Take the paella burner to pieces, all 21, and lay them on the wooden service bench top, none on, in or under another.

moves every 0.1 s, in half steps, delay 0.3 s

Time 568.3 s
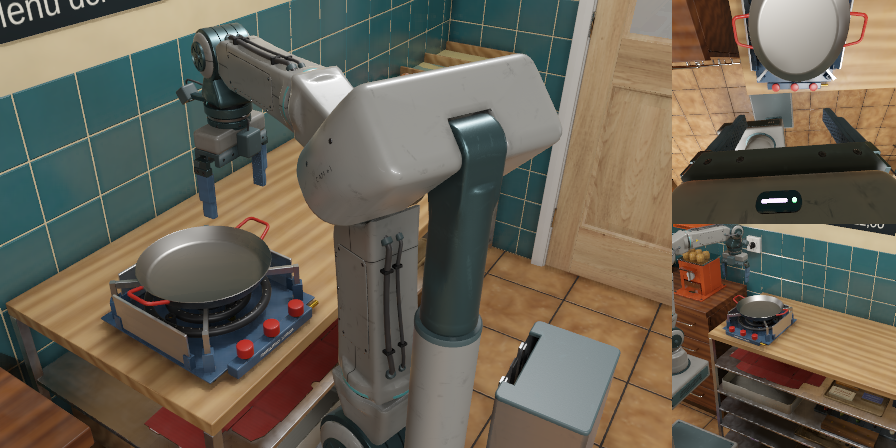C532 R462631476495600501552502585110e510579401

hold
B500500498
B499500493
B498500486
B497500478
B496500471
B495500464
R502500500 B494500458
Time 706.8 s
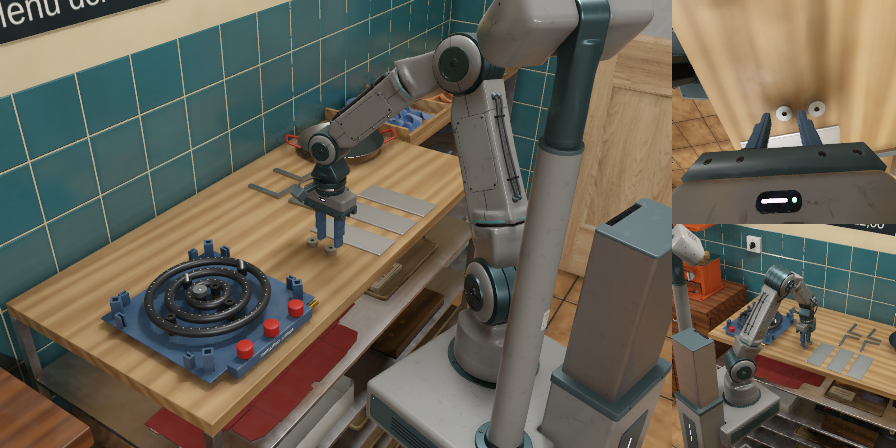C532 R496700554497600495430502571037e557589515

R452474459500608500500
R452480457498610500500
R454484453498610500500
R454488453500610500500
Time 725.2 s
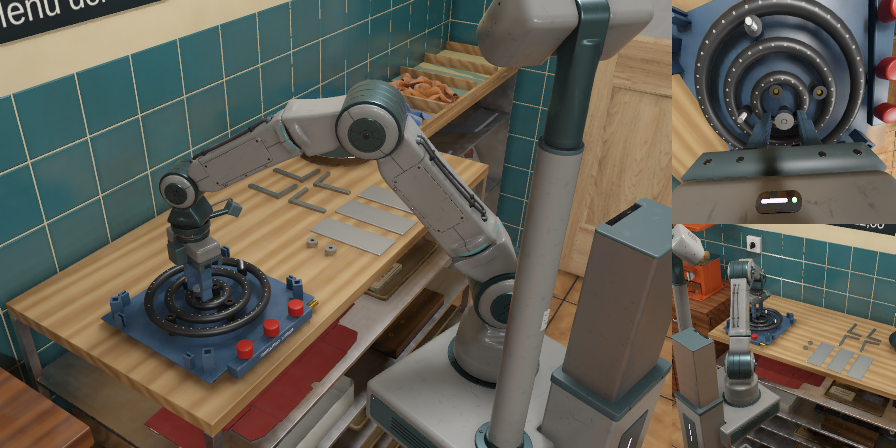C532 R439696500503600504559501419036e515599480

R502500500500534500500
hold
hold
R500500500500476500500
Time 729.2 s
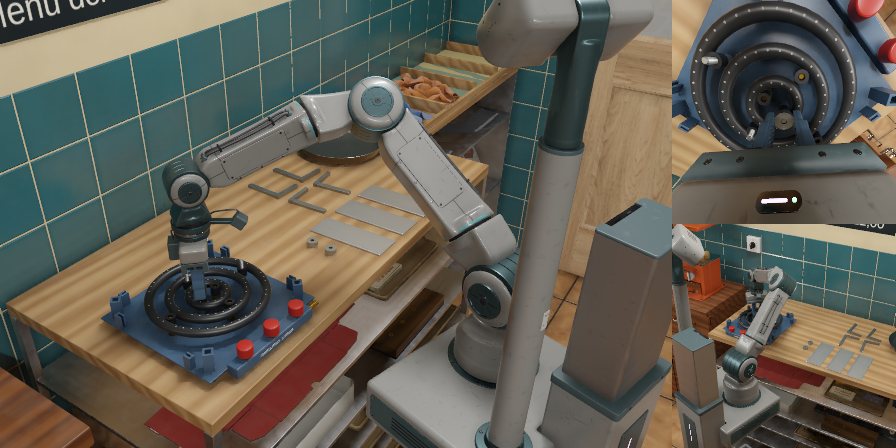C532 R439696499505600503518502402026e519613524

hold
R500500500500508500500
R500500500500550500500e501492492
R502500498500594500500
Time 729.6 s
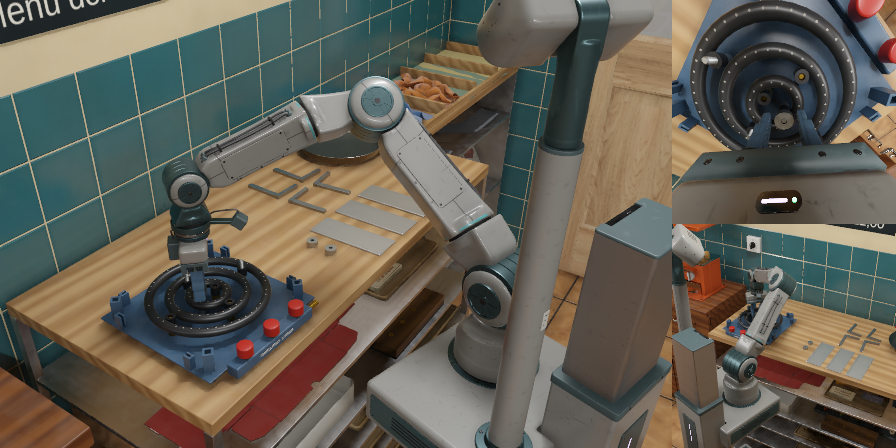C532 R439696499505600503518502402037e519613524

R502500500500614500500
R500500500500616500500
R500500500500618500500
R500498500500618500500
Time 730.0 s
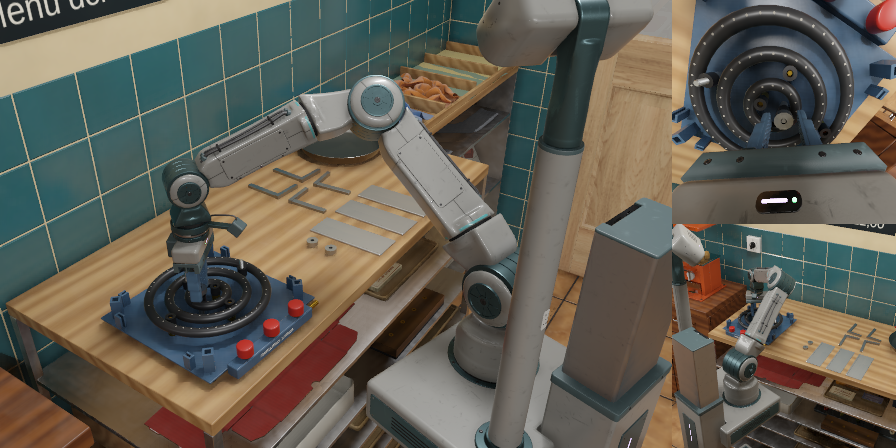C532 R439696498505600501482502402037e519611522

R500498500500618500500
R500500502500618500500
R500500500500618500500
R500500500500616500500
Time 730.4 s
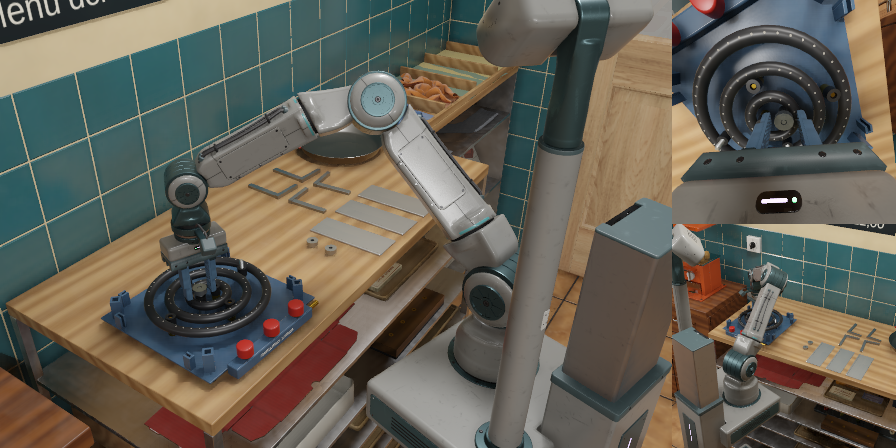C532 R438696498504600496412502452037e519606514

R500498500500616500500
R500500500500618500500
R500500500500618498500
R500500500500618498500
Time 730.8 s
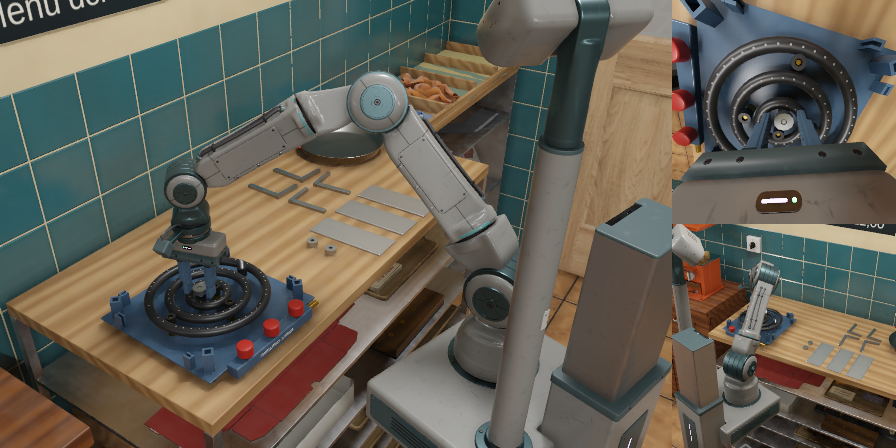C532 R436696499499600494412502548037e519602505

R500500500500618500500
R502498500500618500500
R502500500500616500500
R500500500500616500500
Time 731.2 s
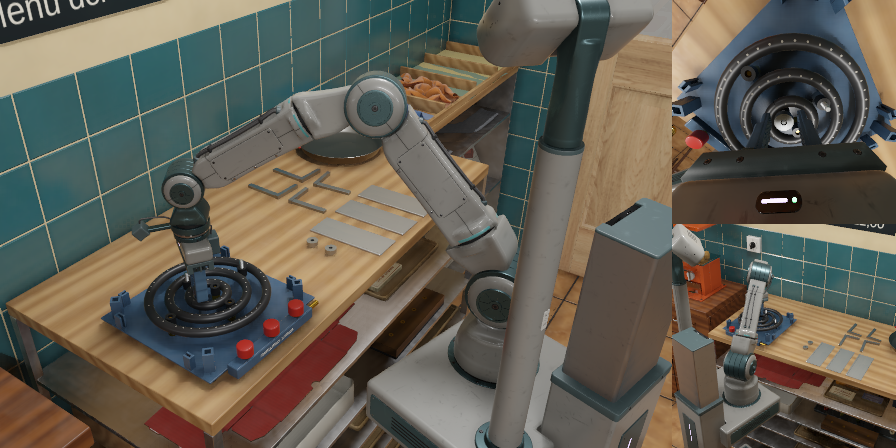C532 R436696500496600497472502596037e518601499

R500500500500618500500
R500498500500618500500
R500500500500618500500
R500500500500618500500
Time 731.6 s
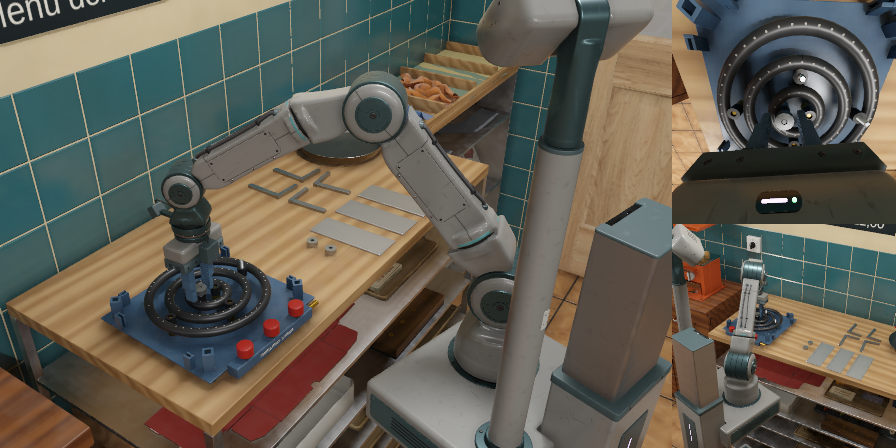C532 R437696501495600501557502582037e517599492

R500500500500618500500e498502480
R500498500500618500500
R502498502500616500500
R502500500500616500500
